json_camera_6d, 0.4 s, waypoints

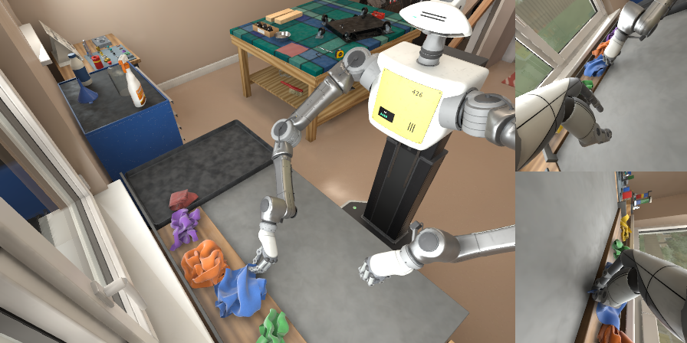R -7 354 1099, -58 74 33, 44 62 -65, 0, tips 17 40 135, 25 52 135, 8 54 137, -11 52 132. L 355 320 911, 7 69 72, 100 -6 -4, 23, tips 14 -23 134, 17 -79 136, 7 -47 80, -11 -44 72. Base. Camera 1061, -7 -69 -72
{"right": {"position": [-0.007, 0.354, 1.099], "rotation": [0.686, 0.236, 0.688, 0.436, 0.624, -0.648], "gripper": 0.000, "thumb": [0.017, 0.040, 0.135], "index": [0.025, 0.052, 0.135], "middle": [0.008, 0.054, 0.137], "ring": [-0.011, 0.052, 0.132]}, "left": {"position": [0.355, 0.320, 0.911], "rotation": [-0.021, -0.719, 0.695, 0.997, -0.064, -0.037], "gripper": 0.023, "thumb": [0.014, -0.023, 0.134], "index": [0.017, -0.079, 0.136], "middle": [0.007, -0.047, 0.080], "ring": [-0.011, -0.044, 0.072]}, "base": [0.000, 0.000, 0.000]}

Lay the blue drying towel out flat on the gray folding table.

{"right": {"position": [0.000, 0.246, 0.996], "rotation": [0.775, 0.243, 0.583, 0.298, 0.672, -0.678], "gripper": 0.000, "thumb": [0.020, 0.066, 0.125], "index": [0.021, 0.040, 0.130], "middle": [0.006, 0.044, 0.132], "ring": [-0.011, 0.052, 0.132]}, "left": {"position": [0.355, 0.320, 0.911], "rotation": [-0.021, -0.718, 0.695, 0.997, -0.064, -0.036], "gripper": 0.024, "thumb": [0.014, -0.023, 0.134], "index": [0.017, -0.079, 0.136], "middle": [0.006, -0.047, 0.081], "ring": [-0.011, -0.044, 0.071]}, "base": [0.000, 0.000, 0.000]}
